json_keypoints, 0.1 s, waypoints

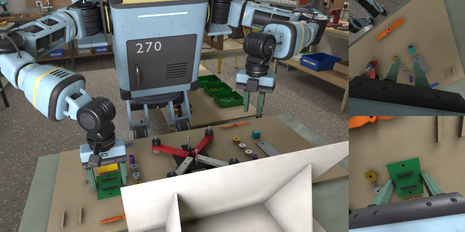R 492 -255 22, 0 0 -100, 1 -100 0, 71. L 396 223 121, 0 0 -100, 70 72 0, 33. Base. Camera 1126 -220 525, -87 21 -45, 26 96 -4
{"right": {"points": [492.0, -255.0, 141.9, 491.0, -209.5, 22.0, 492.2, -300.2, 21.9]}, "left": {"points": [396.5, 223.6, 241.3, 414.6, 242.2, 121.2, 377.9, 204.5, 121.3]}, "base": [0.0, 0.0, 0.000]}

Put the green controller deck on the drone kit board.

{"right": {"points": [493.2, -255.1, 141.7, 490.8, -203.8, 21.8, 492.1, -305.7, 21.5]}, "left": {"points": [395.7, 196.8, 238.4, 413.8, 215.4, 118.3, 377.0, 177.7, 118.5]}, "base": [0.3, 0.2, 0.000]}
